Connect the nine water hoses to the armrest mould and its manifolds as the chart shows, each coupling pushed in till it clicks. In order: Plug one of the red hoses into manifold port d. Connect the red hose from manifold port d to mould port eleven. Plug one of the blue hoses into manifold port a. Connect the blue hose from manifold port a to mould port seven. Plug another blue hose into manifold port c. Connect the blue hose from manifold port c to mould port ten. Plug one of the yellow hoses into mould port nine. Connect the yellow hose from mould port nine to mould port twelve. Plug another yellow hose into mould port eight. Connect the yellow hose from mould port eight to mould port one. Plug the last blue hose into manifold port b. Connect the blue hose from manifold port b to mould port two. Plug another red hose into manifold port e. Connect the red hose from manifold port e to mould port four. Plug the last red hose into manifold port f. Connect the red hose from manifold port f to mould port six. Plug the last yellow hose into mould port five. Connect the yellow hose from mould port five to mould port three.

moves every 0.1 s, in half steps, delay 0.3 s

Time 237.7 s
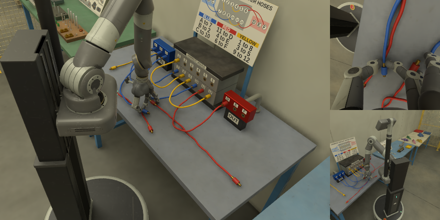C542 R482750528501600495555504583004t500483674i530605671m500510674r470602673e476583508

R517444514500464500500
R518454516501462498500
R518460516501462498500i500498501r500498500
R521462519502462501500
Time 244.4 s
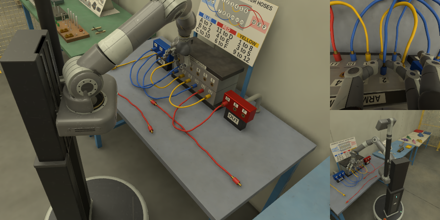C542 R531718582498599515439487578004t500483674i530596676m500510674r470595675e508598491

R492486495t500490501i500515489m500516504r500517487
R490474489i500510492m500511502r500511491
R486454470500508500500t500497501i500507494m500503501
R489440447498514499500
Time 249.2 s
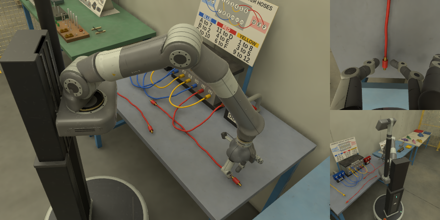C542 R585747427501600497582501557029t500473676i530624658m500525678r470625657e518604427

R500516500
R500510500
hold
hold
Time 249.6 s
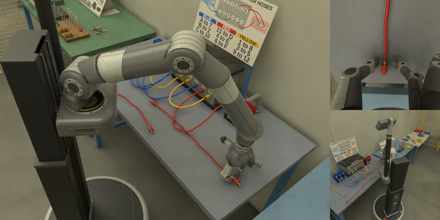C542 R585752427501600497582501557029t500473676i530624658m500525678r470625657e520608427

R498504499499498502500t500506500m500495500
R498504499496498502500
R497506501495500504500
R499506502496502507500t500506500m500496500
R500508500495500508500t500506500m500496501
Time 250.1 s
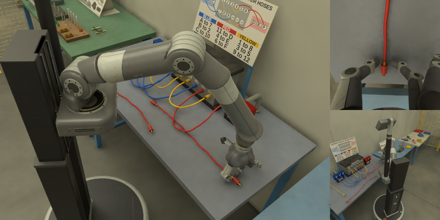C542 R585752427500600496581502558025t500475676i530624658m500523678r470625657e521608428

R498508499496500507500t500506500m500496501
R497508498497500505500t500506500m500497501
Rt500506500m500496501
Rt500501499m500499500
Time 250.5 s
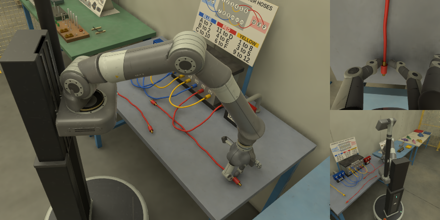C542 R586752428497600493581507558013t500482676i530624658m500518677r470625657e522610431

Rt500510495i500499501m500485494r500496503
Rt500520490i500495504m500470485r500493506
Rt500527485i500492507m500461477r500493506
Rt500526486i500492507m500462478r500492506
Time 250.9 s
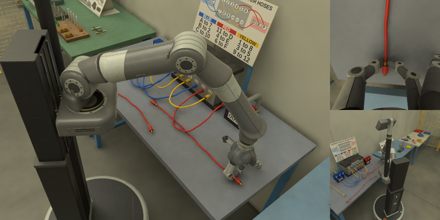C542 R586752428496600492581508558008t500485676i530624658m500516678r470625657e523610431

Ri500492506r500492506
R497502498500500500500i500492506r500492505
R497486498504500493500r500492505
R493464496509502489500i500499501r500492505
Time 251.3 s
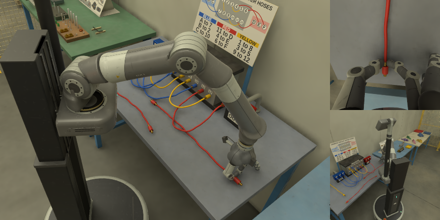C542 R586753428496600492581508558004t500487675i530616665m500514676r470616664e523611431

R483442482508502491500r500492505
R466436468i500499500r500492505
R446456448503502499500r500491504e453450458
R429482433i500498501r500492504e454462446
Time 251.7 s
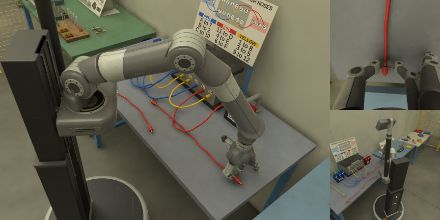C542 R585748427501600496582502557004t500487675i530608670m500514676r470606670e517603427

R420496424504502501500i500495503e454470446
R420492429i500494503e451470451
R424470441503498499500
R428446453503494499500i500496502
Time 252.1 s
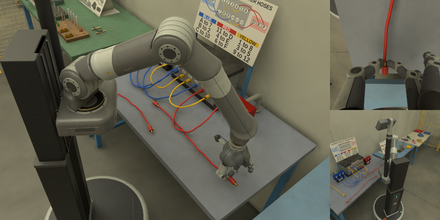C542 R572740414502600498583499556004t500487675i530607671m500514676r470596675e507593417

R439422472503490499500i500496502
R453408491503486499500
R467400507503484499500
R475396517503482502500i500497501
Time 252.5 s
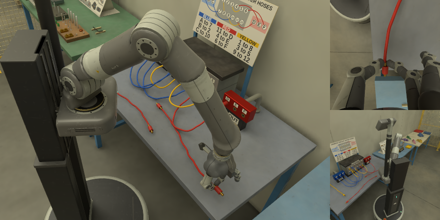C542 R555732402503600501581497559004t500487675i530600674m500514676r470595676e492582411

R484396525503480502500
R489400536503478499500
R497404548503476499500
R502408559504474501500
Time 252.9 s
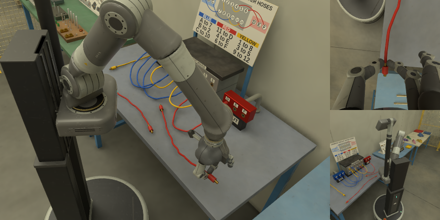C542 R548709404504600503573495569004t500487675i530596676m500514676r470594676e475569416

R512422573504472501500
R520436582503468499500
R528452592503466499500
R533470596504466501500
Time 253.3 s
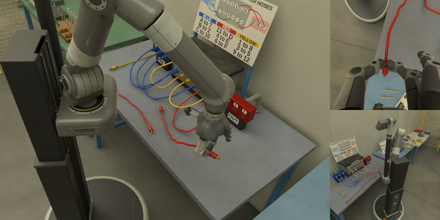C542 R547689415505600505558493581004t500487675i530595676m500514676r470594676e465561426

R534492594504464501500
R535508590503462499500
R531524585504462498500e546522485
R529534583504464498500e553526482
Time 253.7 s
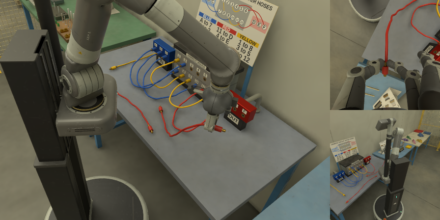C542 R553680435504600508535491593004t500487675i530595676m500514676r470594676e467561430

R528544578504464498500
R530552575501462498500
R527558572501462498500
R527562572504464498500
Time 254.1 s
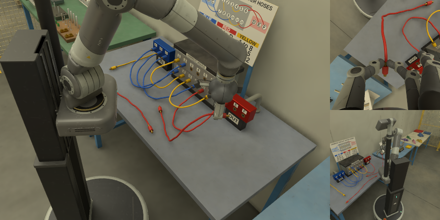C542 R560686454502599511508489599004t500487675i530595676m500514676r470595676e479567427

R526566570504464498500
R527570568502462497500
R531572570502462497500
R532570571501464498500
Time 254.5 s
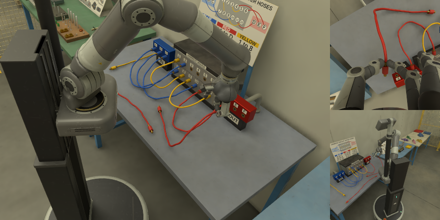C542 R566699470499599512479488597004t500487675i530595676m500514676r470594676e495577427

R533570570503466499500
R535568568504470498500
R538558556502478497500
R539542542499488497500
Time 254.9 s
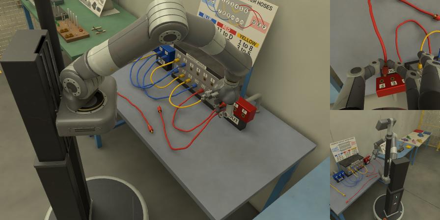C542 R573715486495599513452487587004t500487675i530595676m500514676r470594676e511592432

R530526527
R519514515501500498500
R509504504
hold
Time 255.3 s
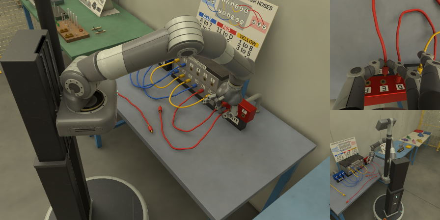C542 R581727497493599513440486579004t500487675i530595676m500514676r470595676e521604439

hold
hold
hold
hold
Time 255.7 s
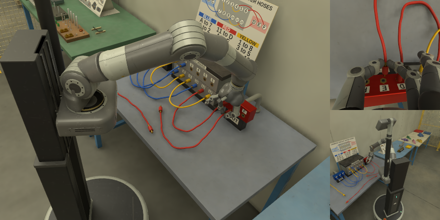C542 R583728498494599513440486579004t500487675i530595676m500514676r470595676e521605440

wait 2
R503498499
R506498502500502500500
R509500504501504498500
R511500505501504498500
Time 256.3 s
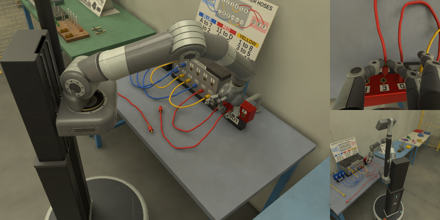C542 R583728498494599513440486579004t500487675i530595676m500514676r470595676e521605440

R511500505500504500500
R508500505500504500500
R508500505
R508498505501502498500
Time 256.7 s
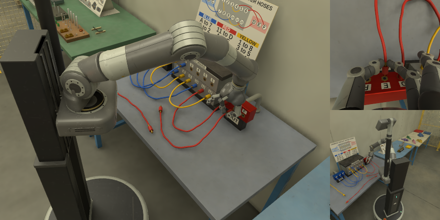C542 R585728499495599514443486581004t500487675i530595676m500514676r470595676e522606441

R508498505
R507500507501498498500
R506500509502494497500
R509498508502494497500
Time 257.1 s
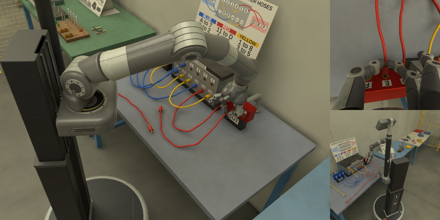C542 R587728501496599514444486582004t500487675i530595676m500514676r470595676e522606442

R511496509502494497500
R511498512503494495500
R511498512502494497500
R514496511502496497500
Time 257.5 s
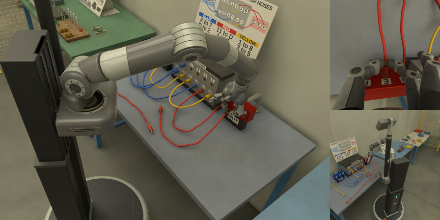C542 R588728502497599515440486579004t500487675i530595676m500514676r470595676e523607442

R516496515
R517496518
R520496520
R520498518
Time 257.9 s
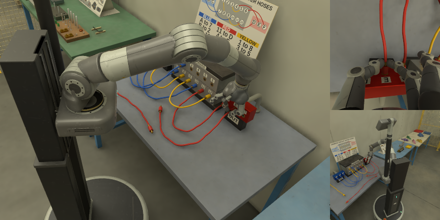C542 R589728502498599516439486578004t500487675i530595676m500514676r470595676e523608442

R502502501500500500500
hold
hold
hold
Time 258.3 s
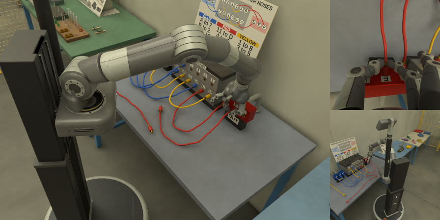C542 R590728503497599516438486578004t500487675i530595676m500514676r470595676e524609442

hold
R503500502
hold
R502500501
R498500499
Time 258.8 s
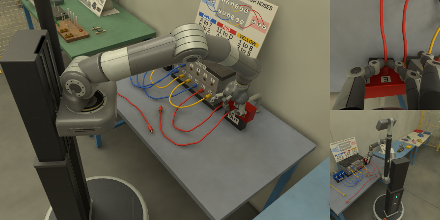C542 R590728503497599516439486578004t500487675i530595676m500514676r470595676e524609442

R496500499
hold
hold
R497500498t500525487m500464479r500501500
R495498497t500515492i500508496m500475487r500509495
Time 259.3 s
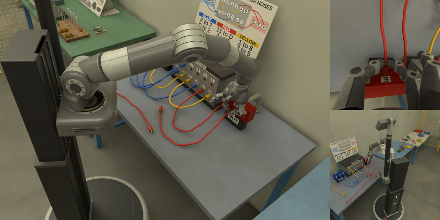C542 R590728503498599516439486578004t500487675i530595676m500514676r470595676e523608442

R494496498t500498498i500517491m500496497r500517491
R492494497t500488501i500527483m500510502r500521487
R490486493t500487501i500522484m500512502r500519487
R488472490t500488501i500511491m500513502r500514489
R472450489498494499500t500494501i500505496m500505501
R451430492497486501500t500498500i500503497
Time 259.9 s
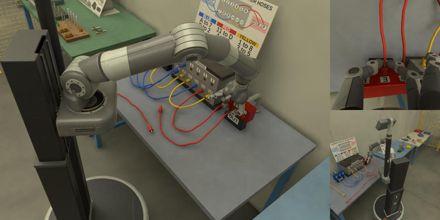C542 R588726502497599516439486578018t500478675i530620661m500520677r470616664e522606441

R433426504497482501500i500505496r500502498
R421436518496480499500t500501500i500502498
R409452529496478499500
R402464534496476499500
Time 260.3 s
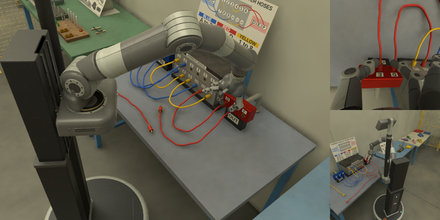C542 R579713501497599514432488572029t500473676i530623658m500525678r470624657e514594438

R400480533496474499500
R397492533496472499500
R398498536497472498500
R396500535497472498500
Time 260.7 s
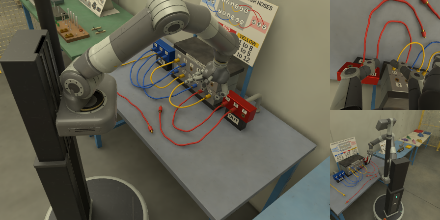C542 R558705507497599510420491559029t500473676i530624657m500525678r470625657e504581441

R396502535497472498500e474476519
R399510534497472498500
R407532530497474498500
R415554528497474498500
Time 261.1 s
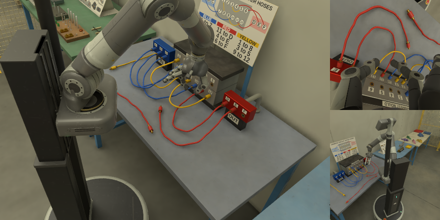C542 R535705515498600507409495541029t500473676i530624657m500525678r470625657e496574445

R429572525497476498500
R439584520499478497500
R446590517499478497500
R452588514499482497500
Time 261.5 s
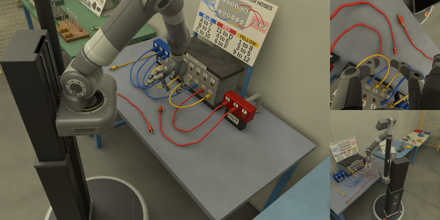C542 R517716521499600504402499522028t500473676i530624657m500525678r470625657e497574455

R466582511499488497500
R481568507501492498500
R492546502
R498528499
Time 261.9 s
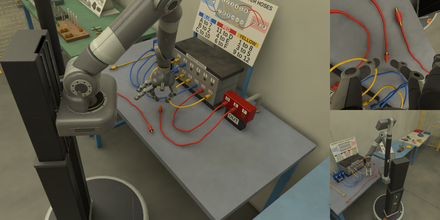C542 R507736525501600503400501509028t500473676i530624657m500525678r470625657e503583470

R501512498
hold
hold
R501508498
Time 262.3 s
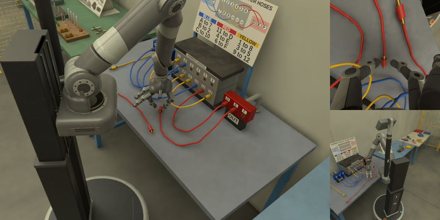C542 R505743525501600503400501507028t500473676i530624657m500525678r470625657e506587476

R501520498498498499500
R503530499
R503532499501498498500
R500530500
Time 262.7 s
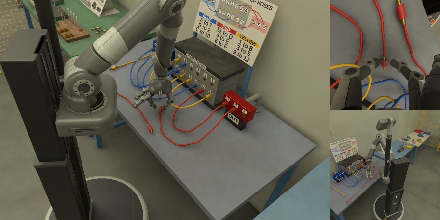C542 R506745525501600503400501506028t500473676i530624657m500525678r470625657e506588477

R498524499
R500516500
R500508500
hold
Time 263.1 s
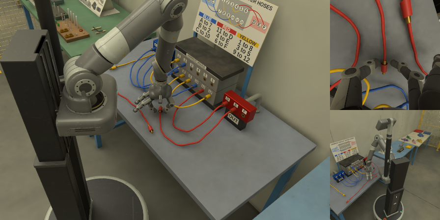C542 R506752525502600503400501506028t500473676i530624657m500525678r470625657e507592483

hold
R502504501499500497500t500505500m500495500e501504503
R502504504e495502511
R502504504499500494500t500505500e485496523
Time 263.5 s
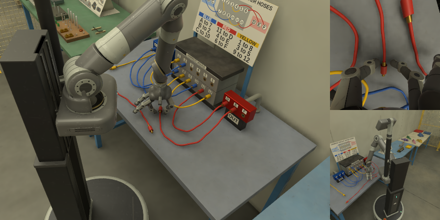C542 R506752525502600503400501505028t500473676i530624657m500524678r470625657e508593483

R502506501499500490500t500505500m500496501e479494532
R502506501499500490500t500505500m500497501
R502506501500500493500t500505500m500497501e479496532
Rt500505500m500497501
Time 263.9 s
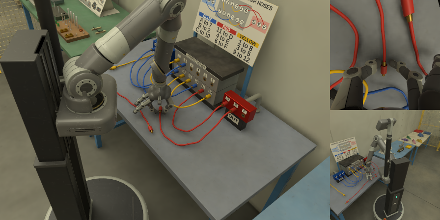C542 R505753525505600503400505505018t500479676i530624657m500520677r470625657e505592486

R504506501501500496500t500505500m500498501
Rt500505500m500498501
Rt500505498i500499501m500495499r500499501
Rt500514493i500494505m500480491r500495505
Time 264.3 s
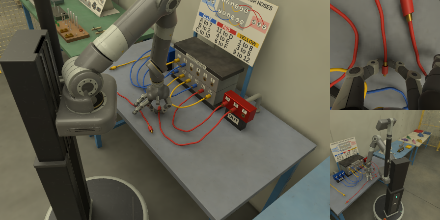C542 R505753525508600503400508505009t500484676i530624657m500516677r470625657e502591490

Rt500523487i500493506m500466482r500493506
Rt500526486i500492506m500462479r500493506
Ri500492506m500463480r500492506
Ri500492506r500492506
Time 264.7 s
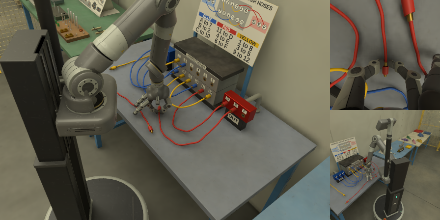C542 R505753525509600503401509505005t500487675i530620661m500515676r470621660e502591491

Ri500492505
R503496499501502503500i500492505r500492506
R503480499501500510500i500492505e522496452
R503454502500500512500i500492505r500492505e524486427
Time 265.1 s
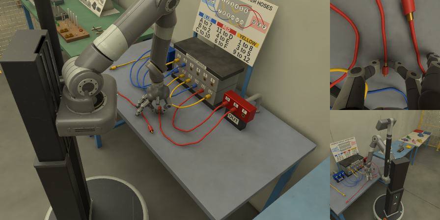C542 R505753525509600503401509505004t500487675i530611668m500514676r470618662e502591490

R506426506499506509500i500492505r500492505e503466426
R508412517499512504500i500494503r500492505e487458436
R514412533499522504500r500492505
R525418545501532506500r500493504
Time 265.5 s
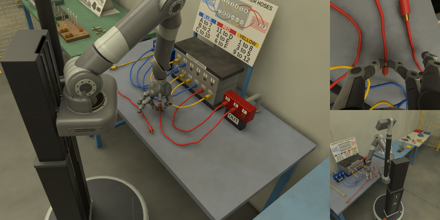C542 R506743526502600503400502507004t500487675i530601674m500514676r470608669e505587478

R537426550500536507500i500498501
R547432549502536508500
R557442544503536507500i500497501r500498501
R560452537505536508500
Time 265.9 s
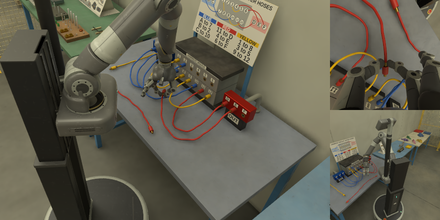C542 R511725535500600503404499528004t500487675i530597675m500514676r470600674e502581469

R552464529505536508500
R544474524504536505500
R539482521505536503500
R536490521505536503500
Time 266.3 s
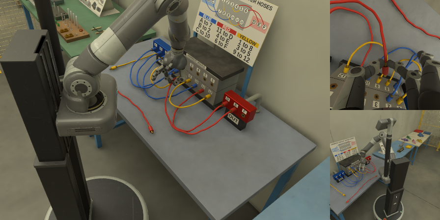C542 R523715543495600507416492553004t500487675i530594677m500514676r470598675e503582467

R537500524505536503500
R539512528505530503500
R543522533503518502500
R541526532
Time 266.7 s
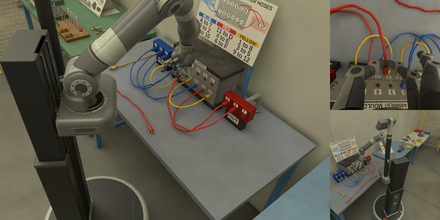C542 R532712548495599511434488574004t500487675i530594677m500514676r470598675e505584468

R529520521
R517510511
R505504503
hold
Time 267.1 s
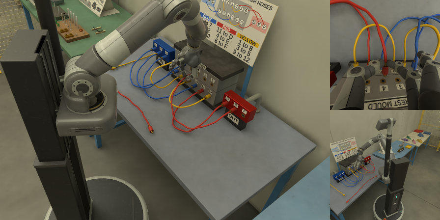C542 R540717555494599513440486579004t500487675i530594677m500514676r470598675e510591473

hold
hold
hold
R503498502500502500500
R508500505500504500500
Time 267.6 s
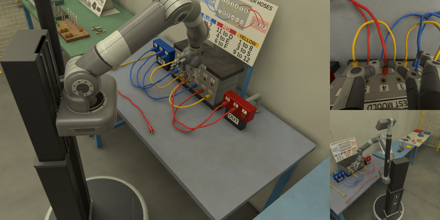C542 R541718555495599513440487579004t500487675i530594677m500514676r470598675e511592473

R511500505499504502500
R511500505499504502500
R509500504500504500500
R508500505500504500500
